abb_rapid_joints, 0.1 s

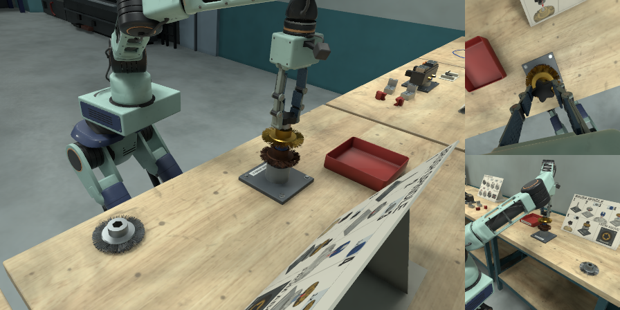R joints 41 60 89 65 -63 101 -137, 609 -53 183, 0 0 -100, -28 -96 0, 47. Torso joints 286. Base. Camera 884 -724 497, -45 73 -51, 83 55 6
MoveAbsJ [40.6,60.5,89.2,64.7,-62.7,101.3,-136.9], vmax, fine, tool0;
g_MoveTo 46.9;
Set_torso [285.9];
Set_base [0.0,0.0,0.0];

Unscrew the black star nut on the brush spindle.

MoveAbsJ [40.4,60.3,89.0,64.3,-62.6,101.5,-136.5], vmax, fine, tool0;
g_MoveTo 63.1;
